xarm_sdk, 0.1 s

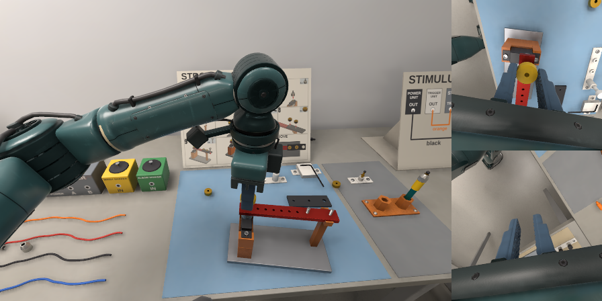R 179 -396 1079, -1 0 -100, 89 -45 -1, 20. L 364 -76 1005, 0 -1 -100, 95 -31 0, 28. Base. Head -6 37. Camera 116 -9 1303, 79 -8 -60, -10 -100 0
right.set_servo_cartesian([178.6, -395.7, 1079.1, -179.6, 0.1, 63.1])
right.set_gripper_position(156)
left.set_servo_cartesian([363.9, -75.8, 1005.4, -179.9, 0.6, 72.0])
left.set_gripper_position(218)
base.move(0.0, 0.0, 0.0)
head.move(-5.7, 37.2)

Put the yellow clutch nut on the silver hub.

right.set_servo_cartesian([178.7, -395.7, 1079.1, -179.6, 0.1, 63.1])
left.set_servo_cartesian([362.8, -76.8, 1000.4, -179.8, 0.1, 72.0])
left.set_gripper_position(0)
head.move(-5.8, 37.2)
